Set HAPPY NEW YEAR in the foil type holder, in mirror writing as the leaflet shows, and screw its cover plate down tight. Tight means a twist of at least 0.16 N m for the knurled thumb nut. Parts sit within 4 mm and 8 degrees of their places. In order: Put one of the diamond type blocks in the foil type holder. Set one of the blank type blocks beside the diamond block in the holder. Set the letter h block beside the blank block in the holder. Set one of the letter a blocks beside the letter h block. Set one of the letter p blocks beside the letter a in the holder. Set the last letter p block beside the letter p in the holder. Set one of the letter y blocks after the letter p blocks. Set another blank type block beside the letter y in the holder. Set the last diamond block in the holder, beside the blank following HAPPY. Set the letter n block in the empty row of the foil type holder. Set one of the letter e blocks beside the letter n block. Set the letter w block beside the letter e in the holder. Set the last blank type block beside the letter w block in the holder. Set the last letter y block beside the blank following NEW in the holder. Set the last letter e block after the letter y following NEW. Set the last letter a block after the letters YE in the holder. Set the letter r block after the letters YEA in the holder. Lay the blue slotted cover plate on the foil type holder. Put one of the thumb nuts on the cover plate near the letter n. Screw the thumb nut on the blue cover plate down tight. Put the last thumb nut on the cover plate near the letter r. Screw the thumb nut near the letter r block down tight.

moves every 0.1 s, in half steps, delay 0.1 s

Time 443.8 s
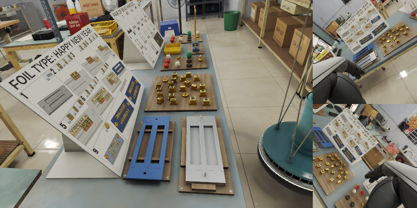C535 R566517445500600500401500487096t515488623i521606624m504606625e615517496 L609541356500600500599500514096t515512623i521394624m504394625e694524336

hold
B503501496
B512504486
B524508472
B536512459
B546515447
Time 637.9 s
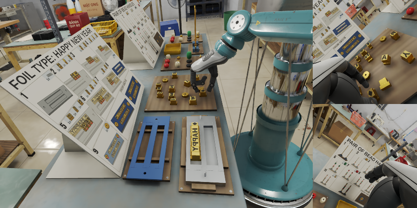C535 R521517487500600500407500537096t515488623i521606624m504606625e588517508 L531589392500600500600500493014t515474625i516433626m506456574e599527332

L499510502
hold
L500502500
hold
Lt500493500i500507500
hold
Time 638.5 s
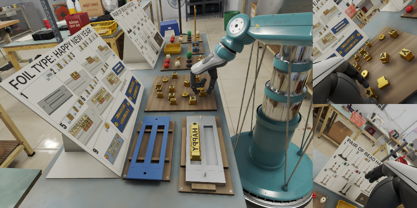C535 R521517487500600500407500537096t515488623i521606624m504606625e588517508 L531591392500600500600500492012t515472625i516434626m506456574e599527333

Lt500493499i500507499
Li500506499
Lt501495498i501506498
Lt501492498i502509498m500500497
Li501508498
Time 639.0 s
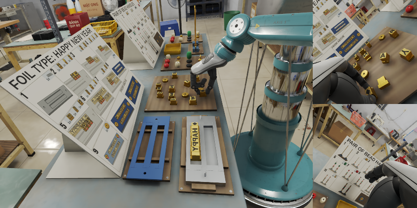C535 R521517487500600500407500537096t515488623i521606624m504606625e588517508 L531591392500600500600500492006t515468624i516439626m506456574e599527333

Lm500500497
Lm500500497
Lm500500497
hold
Lm500500497
hold
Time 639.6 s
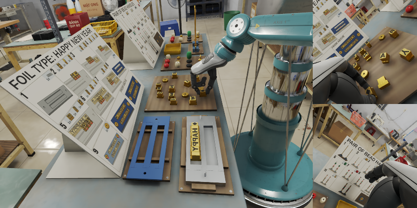C535 R521517487500600500407500537096t515488623i521606624m504606625e588517508 L531591392500600500600500492006t515468625i515440626m506456567e599527333

hold
Lt500493498m500500497
L501496498
L501494498
L500492500
L500492500
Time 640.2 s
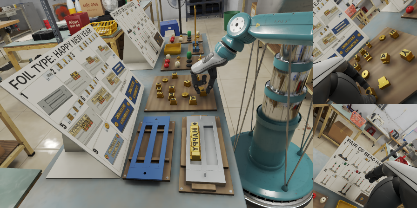C535 R521517487500600500407500537096t515488623i521606624m504606625e588517508 L531590392500600500600500492006t515468624i515440626m507456564e599527332

L500490500
L502490501
L500490500
L500490500
L500490500
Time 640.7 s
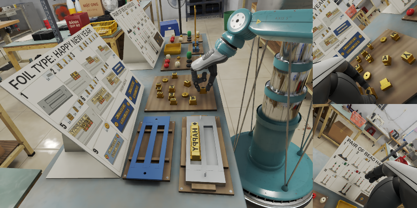C535 R521517487500600500407500537096t515488623i521606624m504606625e588517508 L531588392500600500600500492006t515468624i515440626m507456564e599526332

L500492500e495496494
L500492500
L500490500
L500490497
L499490492
